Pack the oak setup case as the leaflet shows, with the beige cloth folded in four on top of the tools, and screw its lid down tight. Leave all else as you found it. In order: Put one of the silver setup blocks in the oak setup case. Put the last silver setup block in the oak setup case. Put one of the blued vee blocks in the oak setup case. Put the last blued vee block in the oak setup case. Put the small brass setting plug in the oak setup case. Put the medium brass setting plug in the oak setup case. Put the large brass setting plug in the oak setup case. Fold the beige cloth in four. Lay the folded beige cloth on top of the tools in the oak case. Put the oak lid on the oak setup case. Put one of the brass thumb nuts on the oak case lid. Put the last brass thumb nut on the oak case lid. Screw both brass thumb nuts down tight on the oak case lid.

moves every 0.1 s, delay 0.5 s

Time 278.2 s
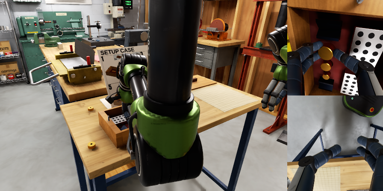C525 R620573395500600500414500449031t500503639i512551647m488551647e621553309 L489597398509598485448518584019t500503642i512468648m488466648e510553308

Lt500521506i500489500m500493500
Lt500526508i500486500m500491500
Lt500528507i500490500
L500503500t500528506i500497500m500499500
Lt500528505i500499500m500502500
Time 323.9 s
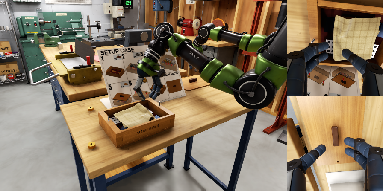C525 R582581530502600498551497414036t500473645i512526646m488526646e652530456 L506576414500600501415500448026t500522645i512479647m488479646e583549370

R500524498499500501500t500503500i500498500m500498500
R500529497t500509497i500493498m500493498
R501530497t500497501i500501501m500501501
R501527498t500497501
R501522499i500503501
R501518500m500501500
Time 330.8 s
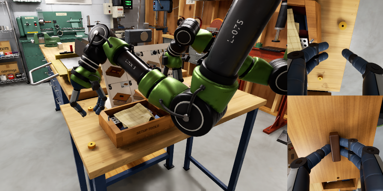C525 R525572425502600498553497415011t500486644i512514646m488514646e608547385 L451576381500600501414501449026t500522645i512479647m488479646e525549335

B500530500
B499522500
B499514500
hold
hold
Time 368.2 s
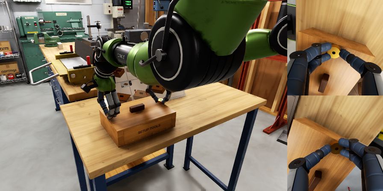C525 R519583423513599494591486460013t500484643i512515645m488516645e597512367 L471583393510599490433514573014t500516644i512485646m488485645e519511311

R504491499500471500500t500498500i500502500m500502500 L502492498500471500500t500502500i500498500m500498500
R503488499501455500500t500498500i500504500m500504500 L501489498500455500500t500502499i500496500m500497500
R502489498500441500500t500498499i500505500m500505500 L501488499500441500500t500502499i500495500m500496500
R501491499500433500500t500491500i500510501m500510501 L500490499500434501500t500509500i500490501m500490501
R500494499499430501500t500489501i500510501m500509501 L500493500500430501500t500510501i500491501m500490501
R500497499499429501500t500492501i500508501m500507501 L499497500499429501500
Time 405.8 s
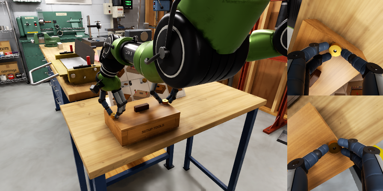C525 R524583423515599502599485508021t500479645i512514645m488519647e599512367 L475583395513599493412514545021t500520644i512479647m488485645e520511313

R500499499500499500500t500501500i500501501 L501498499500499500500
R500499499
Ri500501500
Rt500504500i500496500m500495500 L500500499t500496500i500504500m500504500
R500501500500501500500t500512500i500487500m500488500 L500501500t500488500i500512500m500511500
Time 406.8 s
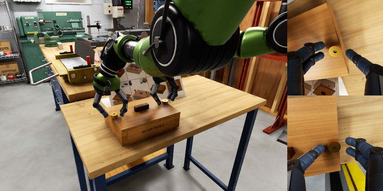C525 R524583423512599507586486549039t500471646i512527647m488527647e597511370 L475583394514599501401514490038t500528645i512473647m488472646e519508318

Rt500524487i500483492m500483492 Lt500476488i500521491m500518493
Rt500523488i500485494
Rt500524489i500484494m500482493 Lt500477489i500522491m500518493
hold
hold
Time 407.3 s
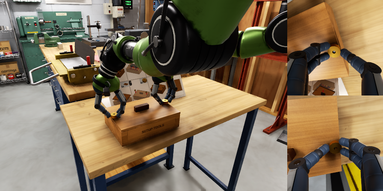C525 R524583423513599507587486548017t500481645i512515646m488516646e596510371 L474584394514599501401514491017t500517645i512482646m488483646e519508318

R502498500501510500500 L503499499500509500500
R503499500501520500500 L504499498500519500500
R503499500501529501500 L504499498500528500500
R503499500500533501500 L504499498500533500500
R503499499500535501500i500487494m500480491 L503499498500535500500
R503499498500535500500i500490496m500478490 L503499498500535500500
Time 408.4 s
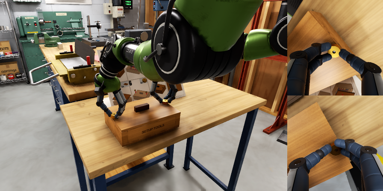C525 R524583424514599501599486502009t500485643i512504641m488518647e599512367 L474584395513599494409514538013t500516644i512484646m488487645e520511314

hold
L501499497500504499500i500523489
hold
Rt500520490i500502501m500470486
hold
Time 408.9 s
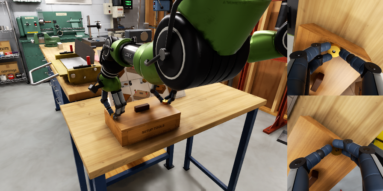C525 R524583424513599496593486467009t500486643i512503642m488520647e600513365 L475584395509599490428514568013t500516644i512483647m488488645e521512312

L500499496500500500500t500483492i500518492m500508496
R500499496500501500500 L501498494500498500500t500494498i500506498m500503499
Rt500518492i500492496m500472487 L501496493501493499500t500501500i500499500m500499500
Rt500518492i500491496m500471487 L501496493501477499500t500502500i500498500m500498500
L501497494500459499500t500502500i500496500m500496500
L501499495500444499500t500502499i500495500m500496500
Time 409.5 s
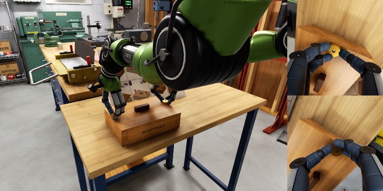C525 R525583424513599495593486465009t500486643i512505643m488520647e600513365 L475584395510599490430514570013t500516644i512482647m488488645e521512312

Ri500499499m500470486 L500500497499436500500t500509500i500490500m500487501
L500499497499432501500t500510500m500487501
L500499498499431501500t500511501
L500498498500430501500t500503501m500494501
L499499498499430500500
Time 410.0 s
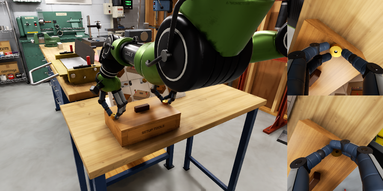C525 R525583424513599496592486465004t500487643i512498639m488520647e600513365 L475583393514599495408515536023t500522645i512479647m488485645e521511312

L500499498499431500500t500497500
L500498499499432500500
L500498498499439500500
L500498498499449500500
Rt500516493m500469485 L500499497499468500500
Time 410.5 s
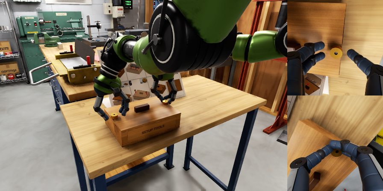C525 R525583424513599496592486465004t500487643i512498639m488520647e600513365 L476583393511599510422515439043t500532646i512471647m488472646e518507321

L500499498500484500500
L500499498
hold
hold
hold
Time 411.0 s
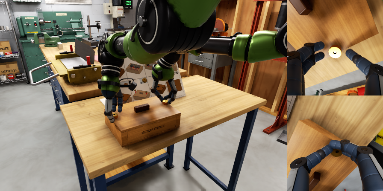C525 R525583424513599496592486465004t500487643i512498639m488520647e600513365 L476583393500599514493514401042t500530645i512471647m488471647e513502328

hold
L498501499t500492500i500509500m500508500
L496502499t500488500i500512500m500512500
Lt500488500i500512500m500512500
L498500498t500491500i500508500
Lt500492497i500506498m500505498
Lt500484493i500513495m500511496
Lt500475487i500520491m500517492
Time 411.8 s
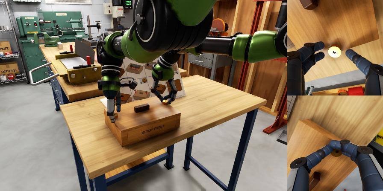C525 R525583424513599496592486465004t500487643i512498639m488520647e600513365 L475583393500599514498514401035t500527645i512474647m488474647e512501328

Rt500516494m500469484 L501499499t500475487i500522491m500516493
Lt500475488i500524490m500511496
Lt500478489i500525489m500510496
Lt500478490
Rt500514494i500500501 L502498500500501499500
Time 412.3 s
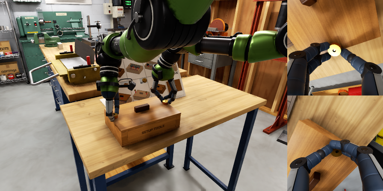C525 R525583424513599496592486465004t500487643i512498639m488520647e600513365 L474584393500599514497514401016t500518645i512482647m488488644e512501328

L502498500500508499500
Rt500513495i500501501m500470485 L502498501500517500500
L502498501500526500500
Rt500512495i500502500m500471485 L502498501501532500500
Rt500511496 L503498500501536500500
Rm500471486 L503499500500539500500m500505498
L503499500500542500500i500527488m500503499
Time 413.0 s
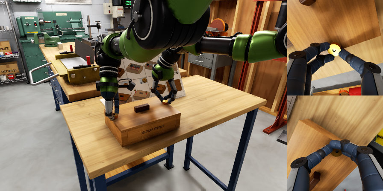C525 R525583424513599496592486465005t500487643i512498640m488520647e600513365 L474584393501599514492514401010t500515643i512482647m488493643e512501328

Rt500513495i500499500m500470485 L504499500500541500500i500528487m500501500
R499500496 L504499499500534500500i500529486m500498501
L504500497500525500500
L504500497500518500500t500481491i500530486m500495503
L504500497500516500500
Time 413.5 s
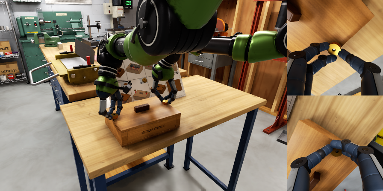C525 R525583424513599496592486465006t500487644i512500640m488520647e600513365 L474584393507599512447514416008t500515643i512480647m488498641e515504326

L504500497500515500500t500482491m500492504
L504500497500516500500
L504500497500524500500t500483492i500529486m500489505
Rt500512496i500501500 L504500497500532500500
L504500497499531500500m500487506
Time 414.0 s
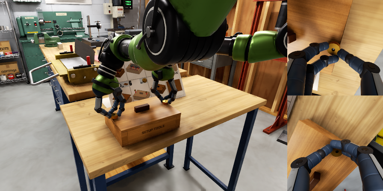C525 R525583424513599496592486465005t500487644i512499640m488520647e600513365 L473584394512599508418514445005t500513643i512480647m488501640e517506322

L503500497499524500500i500531485
R501499499500500500500 L501499498500494500500i500532484m500486507
hold
Li500531485m500484508
Rt500514495i500498500m500470485 Li500530486m500485507
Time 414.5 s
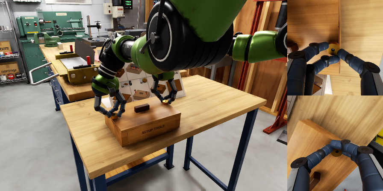C525 R525583424513599496592486465005t500487644i512499640m488520647e600513365 L474584394513599505406514469005t500513643i512479647m488503639e518508319

hold
Rt500513495i500499500m500471486 Lt500489495i500521492m500491505
Rt500512496i500501501m500474489 Lt500497499i500505499m500498501
Rt500510496i500502501m500476489 Lt500501500i500499500m500499500
Ri500503501m500477490 Lt500503500i500498500m500497500
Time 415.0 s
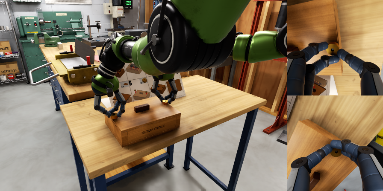C525 R525583424513599496593486465006t500486644i512500640m488519646e600513365 L473583394513599505405514473005t500512643i512478648m488502639e518508319

Rt500509497 Lt500503500i500497500m500496501
Ri500502501m500475490 Lt500506500i500496499m500490502
Lt500514501i500491499m500473506
Lt500512502i500495499m500467507
Li500498499m500463506
R499500498t500509497m500478491 Lt500504501m500474504
Rt500508497i500501501m500479492 L500499500i500502500m500495502
Li500501500m500506500
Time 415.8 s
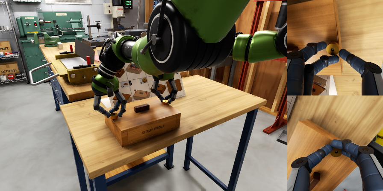C525 R525583424513599496592486465007t500486645i512501641m488519646e600513365 L473583394513599505405514473014t500518643i512474648m488499639e518508319

L501499500500502500500t500501500m500509500
Rt500507497i500501500m500480491 L503499500500506500500
Ri500502500m500481492 L504499501500509499500m500503500
Rt500506498m500479492
Rt500508497i500501500m500478491 L502499500
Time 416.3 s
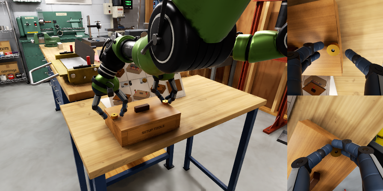C525 R525583424513599496592486465007t500486645i512502642m488519647e600513365 L474583394513599504405514473046t500529645i512470647m488462647e518508319

Rt500510496i500498499m500476490 L501499499500501500500
Rt500511496i500497499
Ri500496499m500475489
Ri500498499
hold
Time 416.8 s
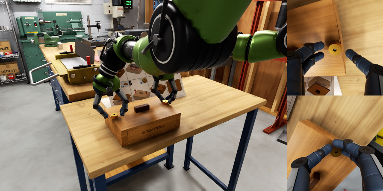C525 R525583424513599496592486465008t500486645i512504642m488519647e600513365 L475583395514599503403514480042t500530645i512471647m488471647e519508319

hold
hold
Rt500509497i500501501m500476490
L499499498
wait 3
L500501499t500499500i500502500m500502500
Lt500490500i500510500m500510500
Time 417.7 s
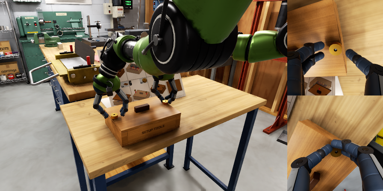C525 R525583424514599496592486465007t500486645i512501642m488519647e600513365 L475583394514599503403514481042t500530645i512471647m488471647e519508319

L500501499t500489500i500512500m500512500
Lt500488500i500512500m500512500
Rt500508497i500501500m500477490 L501500499t500498499i500502499m500502499
Lt500491496i500508497m500507497
Lt500482492i500515494m500513495
Lt500475488i500520492m500518493
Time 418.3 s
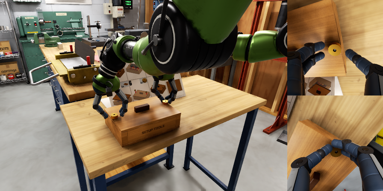C525 R525583424514599496592486465007t500486645i512502642m488519647e600513365 L474584394514599503403514481033t500525645i512475647m488475647e519508319

Rt500509497m500476490 Lt500477489i500520492
Ri500499500 Lt500477489i500522491
hold
L501499500500501500500
L501499500500507500500m500513495
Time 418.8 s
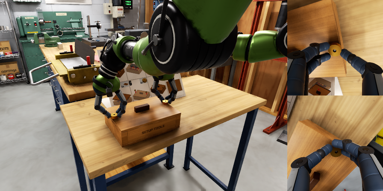C525 R525583424514599496592486465007t500486645i512502642m488519647e600513365 L474584394514599503403514481015t500517644i512482646m488488644e519508319

L501499500500514500500
L502499500500520500500
Ri500501500m500477490 L502499500500523500500
L502499500500525500500
L502499498500526500500t500479490i500523491m500508496
L501499498500526500500
L501499497501524500500i500525489m500503498
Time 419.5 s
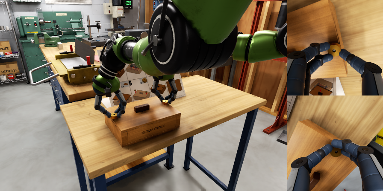C525 R525583424514599496592486465007t500486645i512502642m488519647e600513365 L474584394514599501401514491013t500516643i512482646m488490644e519509318

L501499497500522500500
L501499497500519500500t500481491m500501500
L501499497500513500500
hold
L501500497i500528488m500499501
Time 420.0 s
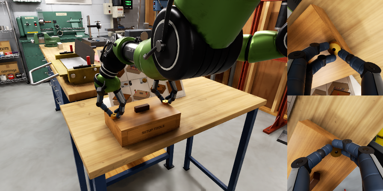C525 R525583424514599496592486465007t500486645i512502642m488519647e600513365 L475584395514599496405514527008t500514643i512481647m488496641e520510315

hold
hold
R500499499 L500499499500500500500
hold
hold
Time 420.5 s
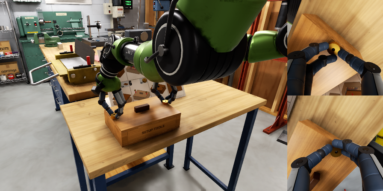C525 R525583424514599496592486465007t500486645i512502642m488519647e600513365 L475584395512599494412514546008t500514643i512480647m488498641e520511314

Lt500480491i500530486m500500501
R500499499 L500499499500500500500
hold
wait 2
Rt500507498m500483494 Lt500486494i500523491
Rt500502499m500495498 Lt500496498i500507498
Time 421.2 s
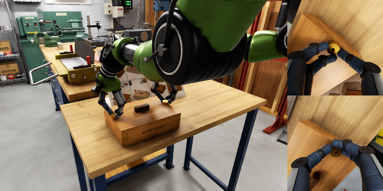C525 R525583424513599496592486465007t500486645i512502642m488519647e600513365 L475584395513599494412514545008t500513643i512479647m488497642e520510314

Rt500499500i500501500m500501500 Lt500501500i500499500m500499500
Rt500498500i500503500m500502500 Lt500502500i500498500m500497500
Rt500496500i500504501m500503500 Lt500503500i500497500m500496500
Rt500495500i500507501m500504500 Lt500504500i500497499m500493501
Rt500486500i500520503m500512499 Lt500515501i500488499m500475504
Rt500484500i500524503m500513499 Lt500516502m500467505
Ri500521503m500508500 Li500493500m500465504
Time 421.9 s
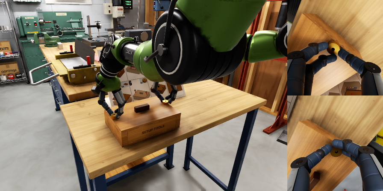C525 R525583424513599496592486465010t500485645i512503642m488521647e600513365 L475584395513599494412514545011t500515643i512477648m488497642e520510314

Ri500513502m500503500 Lt500508501m500483501
Rt500496500 Lt500505501i500501500m500498501
Rt500497501 Lt500502500m500506500
R501498499t500497501i500502500 L501498500
R501492499501500501500 L502492498501502501500
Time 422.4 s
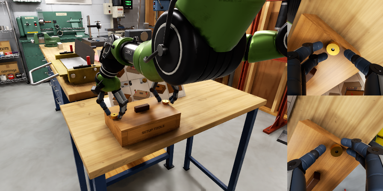C525 R525583424513599496592486465043t500469645i512526645m488533646e600513365 L474584395513599494412514545046t500530645i512466647m488467646e520511314

R501484498501500503500 L503484497501502503500
R502472496502500505500t500501500 L504472496502502505500
R504463494502500507500 L505464495503501506500
R507459492502500507500 L506459492504500507500
R508460491502500507500 L507461490504500506500
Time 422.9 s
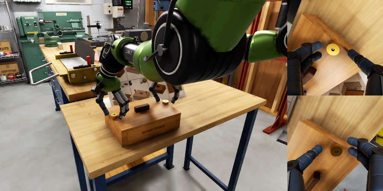C525 R525582424513599496592486465051t500465646i512533647m488533647e601513365 L475583395512599494412514545050t500534645i512467647m488466646e520511314

R507468492502500506500 L506468491503500505500
R505477494 L505476494501500504500
R502488497501500502500 L503486497
R501495499
L500498499500500500500
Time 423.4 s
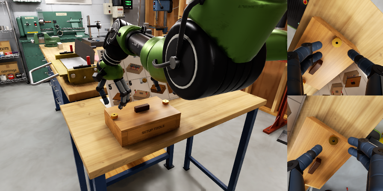C525 R527568422504600499593496464051t500465646i512533647m488533647e607516360 L476569393504600499412504547050t500534645i512467647m488467646e525514306

hold
hold
hold
hold
hold
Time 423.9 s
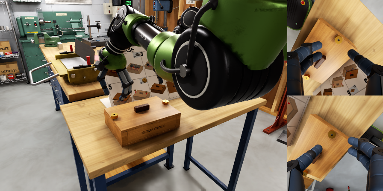C525 R527562420500600501593500464050t500465646i512533647m488533647e610517358 L477563392500600500412500547050t500534645i512467647m488467646e526515304

hold
hold
hold
hold
hold
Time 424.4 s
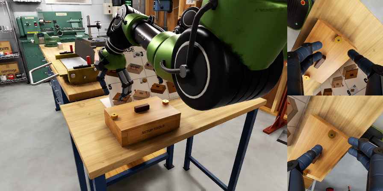C525 R528562420500600501593500464050t500465646i512533647m488533647e610517358 L477563391500600500412500547050t500534645i512467647m488467646e526515304

hold
hold
hold
hold
hold
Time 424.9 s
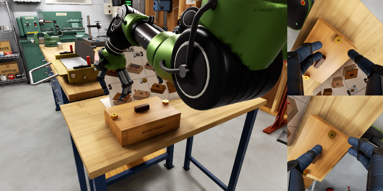C525 R527562420500600501593500464050t500465646i512533647m488533647e610517358 L477563392500600500412500547050t500534645i512467647m488467646e526515304

hold
hold
hold
hold
hold
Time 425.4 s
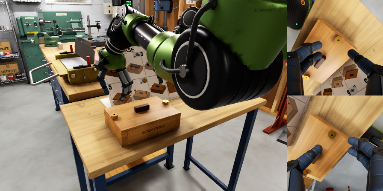C525 R527562420500600501593500464050t500465646i512533647m488533647e610517358 L477563392500600500412500547050t500534645i512467647m488467646e526515304

done
